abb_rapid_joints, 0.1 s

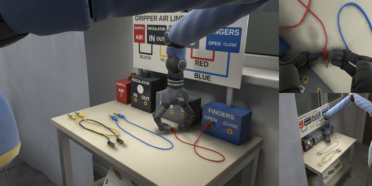R joints 103 51 -122 108 -67 1 25, 705 -362 12, 0 0 -100, -50 87 0, 35, tips 0 -29 158, 15 28 160, -15 27 160. Torso joints 607. Camera -191 -627 447, 87 40 -29, 42 -91 -1
MoveAbsJ [103.3,51.4,-121.8,108.2,-67.3,1.1,25.0], vmax, fine, tool0;
g_MoveTo 34.8;
Set_thumb [0.0,-29.4,158.4];
Set_index [15.2,28.4,160.0];
Set_middle [-15.2,27.3,159.9];
Set_torso [606.5];

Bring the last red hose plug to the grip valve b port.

MoveAbsJ [103.4,51.1,-123.1,108.1,-66.0,0.8,25.0], vmax, fine, tool0;
g_MoveTo 32.6;
Set_thumb [0.0,-29.4,157.5];
Set_index [15.2,27.4,160.1];
Set_middle [-15.2,26.3,159.9];
Set_torso [605.1];
